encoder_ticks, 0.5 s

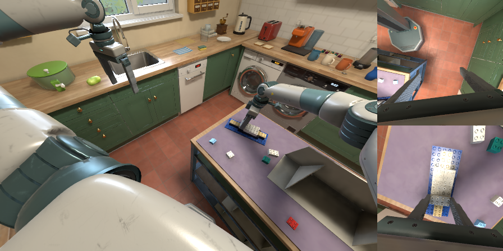R joints 89 5 -115 57 -73 65 141, 731 2 925, 0 9 -100, -100 5 0, 62. L joints 13 106 -3 116 108 -92 25, 400 543 1204, 0 0 -100, 0 100 0, 128. Torso joints 808. Base. Camera 121 42 1528, 54 32 -78, 51 -86 0
3060,2100,740,2695,1215,2783,3655,62,2193,3249,2018,3371,3279,998,2329,128,808,0,0,2048

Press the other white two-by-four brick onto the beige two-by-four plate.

3053,2098,738,2688,1214,2780,3651,52,2192,3249,2018,3371,3279,998,2329,128,808,0,0,2048
